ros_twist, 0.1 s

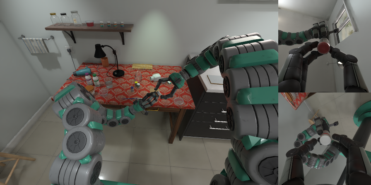R 554 -52 276, -27 74 -62, -41 -67 -62, 39, tips 0 -29 146, 12 27 147, -12 28 147. L 551 -23 258, 27 -74 62, 96 12 -27, 12, tips 0 15 145, 12 -21 147, -12 -7 144. Camera 33 9 738, 74 8 -67, 11 -99 0

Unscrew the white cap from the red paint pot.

right_twist: {linear: {x: 0.005, y: 0.000, z: -0.005}, angular: {x: 0.24, y: -0.61, z: 0.48}}
right_gripper: {position: 0.039}
right_thumb: {thumb_x: 0.000, thumb_y: 0.000, thumb_z: 0.000}
right_index: {index_x: 0.000, index_y: 0.000, index_z: 0.000}
right_middle: {middle_x: 0.000, middle_y: 0.000, middle_z: 0.000}
left_twist: {linear: {x: 0.000, y: 0.000, z: 0.000}, angular: {x: 0.00, y: 0.00, z: 0.00}}
left_gripper: {position: 0.000}
left_thumb: {thumb_x: 0.000, thumb_y: 0.000, thumb_z: 0.000}
left_index: {index_x: 0.000, index_y: 0.000, index_z: 0.000}
left_middle: {middle_x: 0.000, middle_y: 0.000, middle_z: 0.000}
